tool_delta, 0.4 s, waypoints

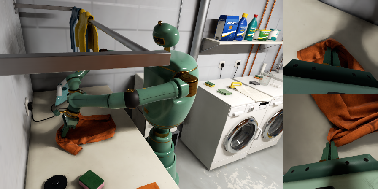R -393 695 1114, 0 100 0, -17 0 -99, 3. L -365 675 824, -36 92 -17, -49 -4 87, 3. Base. Camera 1638, 4 44 90, 100 -9 0

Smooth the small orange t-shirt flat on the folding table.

R500499500500500500498 L501499501500502500497 B500500500
